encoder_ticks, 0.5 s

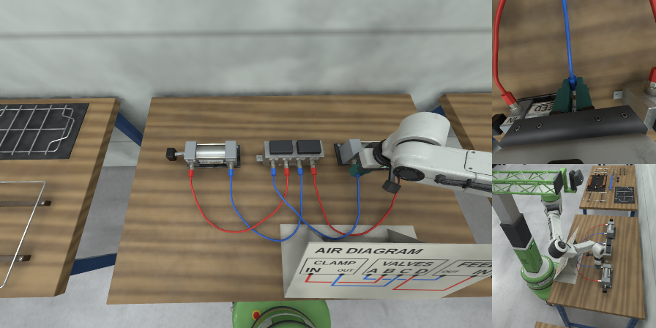R joints 74 87 -130 124 62 -60 57, 684 -166 911, 0 0 -100, -1 100 0, 14. Torso joints 561. Base. Head 0 69. Camera 498 195 1456, 36 0 -93, 0 -100 0
2895,3033,567,3453,2758,1367,2697,14,561,0,0,2048,2048,2831

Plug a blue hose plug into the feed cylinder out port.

2893,3033,571,3450,2757,1368,2696,0,561,0,0,2048,2048,2831
